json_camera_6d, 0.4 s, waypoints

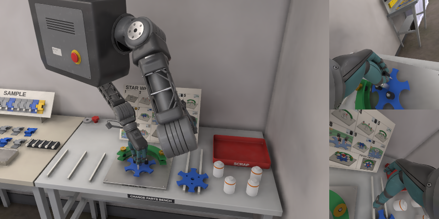R 92 115 1297, 1 88 48, 63 -38 68, 96, tips 15 -9 124, 23 103 125, 6 104 125, -10 40 66. L -119 224 1247, 2 89 45, -66 -33 68, 10, tips 15 -33 124, 24 -57 126, 7 -58 126, -10 -43 55. Base. Camera 860, 0 -88 -48
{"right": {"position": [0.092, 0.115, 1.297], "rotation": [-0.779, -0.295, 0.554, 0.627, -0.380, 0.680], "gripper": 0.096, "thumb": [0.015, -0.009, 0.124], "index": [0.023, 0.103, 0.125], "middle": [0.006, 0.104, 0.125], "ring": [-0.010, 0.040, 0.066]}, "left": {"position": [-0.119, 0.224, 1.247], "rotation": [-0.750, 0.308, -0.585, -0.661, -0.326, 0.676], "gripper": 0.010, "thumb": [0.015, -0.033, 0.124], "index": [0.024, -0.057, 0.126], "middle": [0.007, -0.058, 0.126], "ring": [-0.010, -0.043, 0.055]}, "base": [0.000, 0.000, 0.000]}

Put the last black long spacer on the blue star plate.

{"right": {"position": [0.091, 0.116, 1.297], "rotation": [-0.779, -0.295, 0.554, 0.627, -0.380, 0.680], "gripper": 0.096, "thumb": [0.015, -0.009, 0.124], "index": [0.023, 0.103, 0.125], "middle": [0.006, 0.104, 0.125], "ring": [-0.010, 0.040, 0.065]}, "left": {"position": [-0.119, 0.232, 1.251], "rotation": [-0.751, 0.308, -0.584, -0.660, -0.323, 0.678], "gripper": 0.000, "thumb": [0.016, -0.045, 0.121], "index": [0.023, -0.050, 0.123], "middle": [0.006, -0.052, 0.123], "ring": [-0.010, -0.042, 0.056]}, "base": [0.000, 0.000, 0.000]}
